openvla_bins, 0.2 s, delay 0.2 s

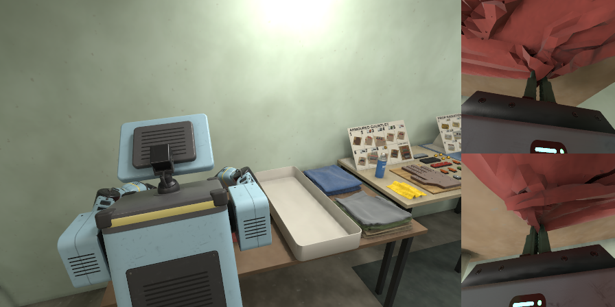R -68 294 1529, 0 65 76, -98 16 -13, 4. L -470 372 1441, 3 75 66, -98 16 -13, 8. Base. Camera 906, -9 -91 -40

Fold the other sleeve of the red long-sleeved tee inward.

132 119 101 130 128 128 2 131 120 99 133 127 130 18 128 128 128
